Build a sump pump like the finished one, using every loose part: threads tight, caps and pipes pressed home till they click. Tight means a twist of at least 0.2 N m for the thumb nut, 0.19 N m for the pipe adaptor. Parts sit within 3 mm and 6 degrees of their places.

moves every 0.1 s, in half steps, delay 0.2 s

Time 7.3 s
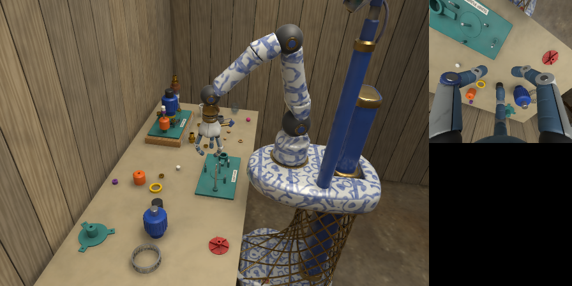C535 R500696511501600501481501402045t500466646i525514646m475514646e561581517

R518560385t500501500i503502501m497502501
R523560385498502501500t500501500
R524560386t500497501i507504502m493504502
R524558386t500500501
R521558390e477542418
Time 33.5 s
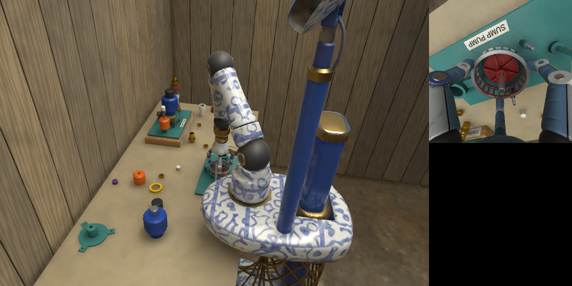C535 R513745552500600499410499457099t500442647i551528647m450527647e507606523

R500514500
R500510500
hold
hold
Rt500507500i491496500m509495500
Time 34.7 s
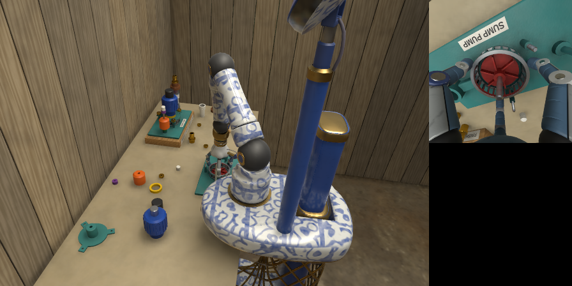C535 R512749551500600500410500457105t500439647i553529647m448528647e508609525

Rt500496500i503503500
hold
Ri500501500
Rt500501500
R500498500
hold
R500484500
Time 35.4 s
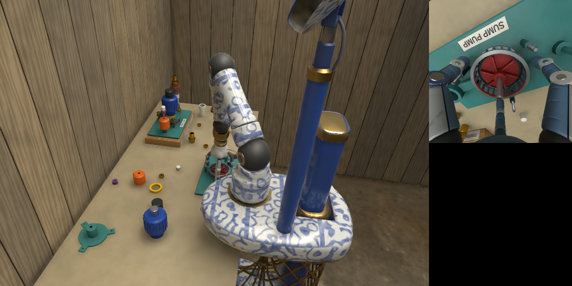C535 R512749552500600500410500457117t500433647i558533647m442532647e508609526

R500460500
R494430494
R484402486
R465398470
R441416450497502499500e474450394
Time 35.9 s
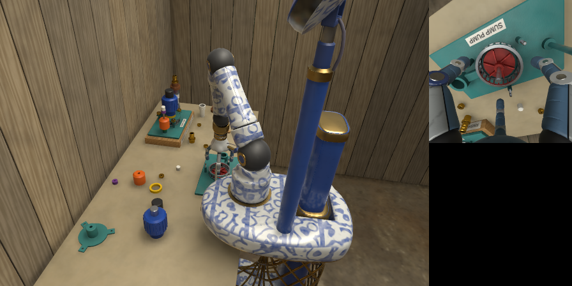C535 R511737551499600501410500457117t500434647i557533647m442533647e507602518

R417444434497504499500
R402472429
R396490426499502498500
R394496424499504498500
R394498420
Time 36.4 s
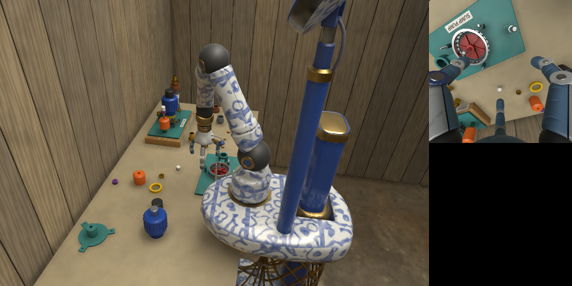C535 R491720535500600500409500458117t500434647i557533647m442533647e501590492

R397498420498502501500
R399498424
R397498425499504503500e465516444
R397500425e464520445
R397500427498502501500e465524451
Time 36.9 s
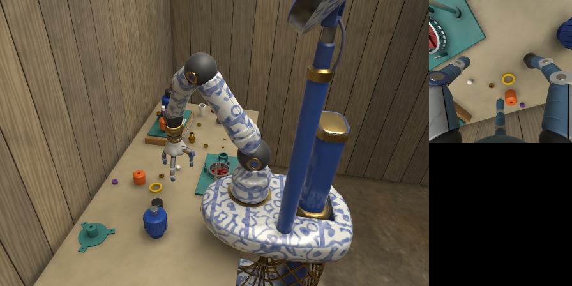C535 R462720514501600500408501461117t500434647i557533647m442533647e491592476

R401502432498504501500e466528455
R403502430e466530455
R401502427499502503500e468532456
R399500424499502503500e467538457
R396498423499504503500e465542458
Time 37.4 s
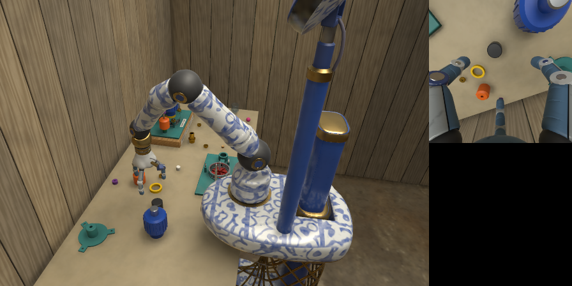C535 R434720494501600500407501464117t500434647i557533647m442533647e481599461

R394496424e465548463
R396496426499502503500e464554468
R397496427499504503500e463560474
R399506428e458568481
R407524433497502502500e455580488
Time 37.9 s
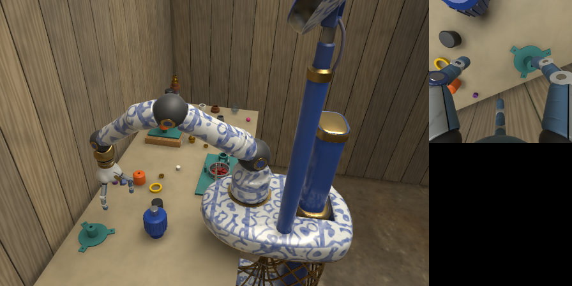C535 R405719472500600501406501467117t500434647i557533647m442533647e471612449

R427548451
R455578473499502503500
R478580490
R490560499
R498536504
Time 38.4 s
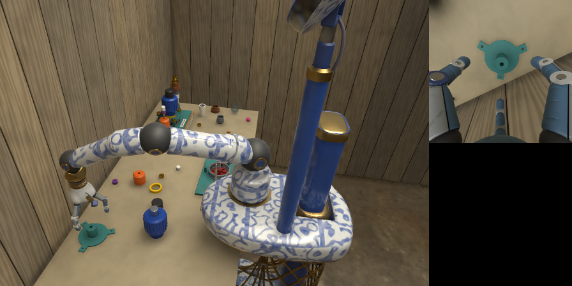C535 R387732458501600500405501469117t500434647i557533647m442533647e460634446

R500520504
R502510503
hold
hold
hold
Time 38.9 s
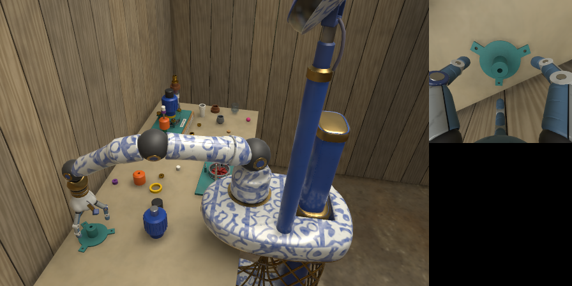C535 R386740458500600500405500469117t500434647i557533647m442533647e458640446

R500506500t500503500i498499500m502500500
R500512500t500508500i494496500m507497500
R500514500t500511500i490494500m510495500
R500514500t500509500i490494500m510494500
R500514500t500506500i490494500m510494500
R502518499t500504500i490494500m510494500
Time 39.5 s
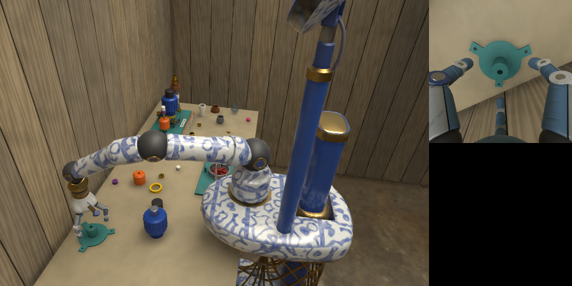C535 R386742458500600500405500469103t500441647i552530647m448530647e457641446

R502526499t500504500i490494500m510494500
R500532500t500506500i491495500m509495500
R498526501t500508500i495498500m505497500
R500516500t500511500i497498500m503498500
Rt500503500i495497499m505497499
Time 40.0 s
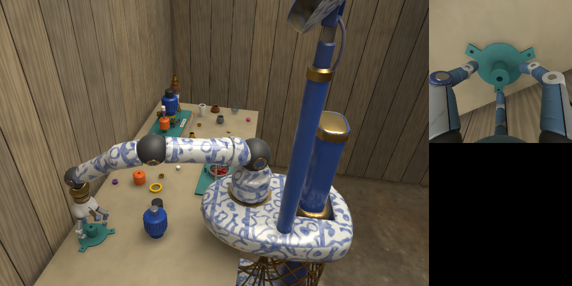C535 R386748458500600500405500469075t500450647i537521647m463522647e456646447

Rt500501500i499499500m501499500
Rt500502500i499499500m501499500
Rt500508499i494497499m506497499
Rt500503500i497499500m503499500
Rt500505500i496498500m504498500
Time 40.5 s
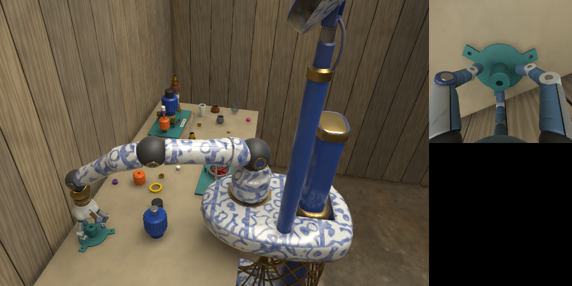C535 R386750458500600500405500469063t500457647i533519647m467519647e456647447

Rt500504500i497498500m504498500
Rt500505500i496497500
Rt500505500i496498500m504497500
Rt500505500i496498500m504498500
Rt500505500i496498500m504498500
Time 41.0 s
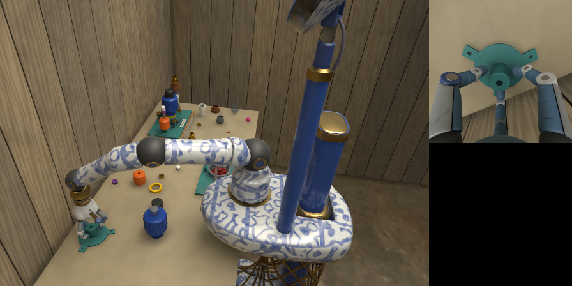C535 R386750458500600500405500469049t500466646i527516646m473516646e456647447

Rt500505500i496498500m504498500
Rt500505500i496498500m504498500
Rt500499500i496498500m504497500
Rt500505498i495497498m505496498
Rt500514494i485491492m515491492
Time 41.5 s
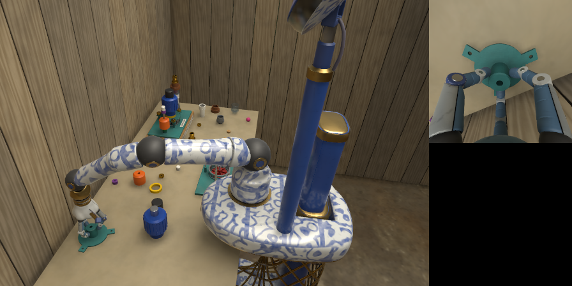C535 R386750458500600500405500469037t500471647i522513647m478513647e456647447

Rt500522491i476486486m524486486
Rt500522490i475485485m525485485
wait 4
R499496498
hold
hold
hold
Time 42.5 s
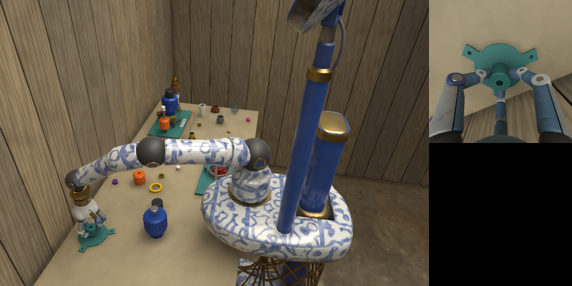C535 R386750458500600500405500469033t500474646i520513646m480512646e456647447

R500470500
R500440500
R502406499i477483485
R504378500e521432489
R511366507500504500500
R526372519500508500500
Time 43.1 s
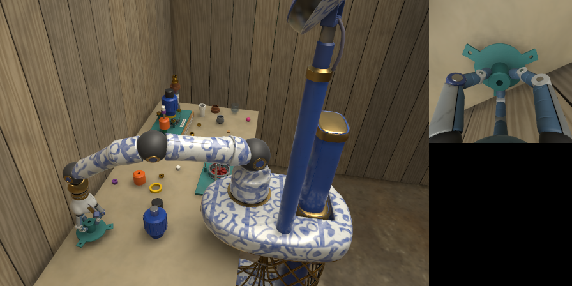C535 R386740458499600500405499469033t500474646i520513646m480512646e458639447

R545386535499514498500
R564400547499522498500
R582426560501526497500
R592450570501530497500
R598472576501534497500e550442509
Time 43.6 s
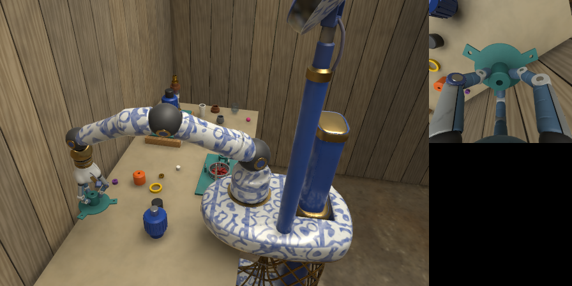C535 R395709464499600499402498480033t500473646i521513646m481512646e469616446

R599484577501534497500
R601490576501534497500
R602492578502534499500i477483485m522484486
R602496578502534499500
R602498578501534497500
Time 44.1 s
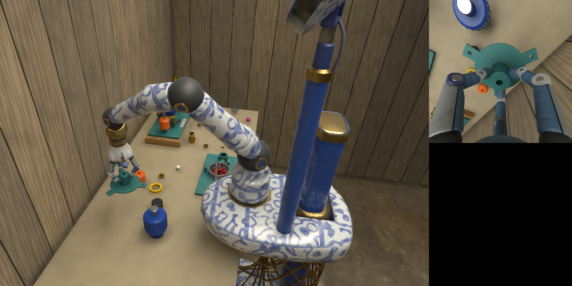C535 R421702484499600499401499510033t500473646i520513646m481512646e484599451

R603498575501534497500
R602496574501534497500e527478525
R603496575501534497500e523482526
R603496575501534497500e522486531
R604494577502536499500
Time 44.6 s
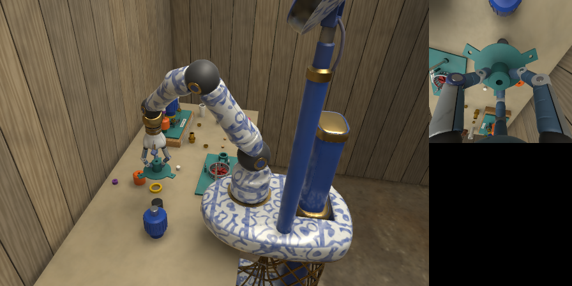C535 R449703505499600500409499541033t500473646i520512646m481512646e494590459

R603492575500534500500
R601494576499534498500i477482485
R599496577501534497500
R599494573501534497500
R601494572501534497500
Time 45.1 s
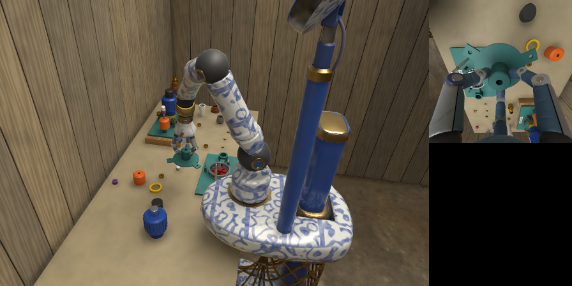C535 R477702526498600499427499568033t500473646i520512646m481512646e500586469

R597504574502534499500e484518554
R593518574502532499500
R578548565501526497500
R557574547501520497500i478481485
R532578525502512499500
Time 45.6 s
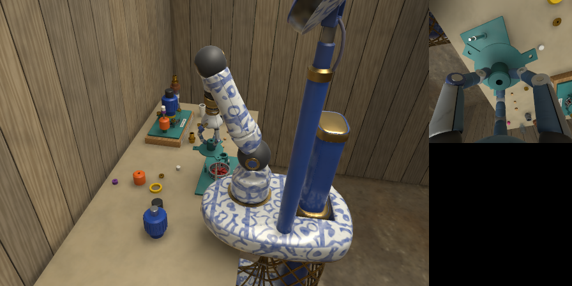C535 R503705546498600500452500588033t500473646i520512646m481512646e498590485

R511562507
R503542498
R500522496502500499500
R500510496
R501504497
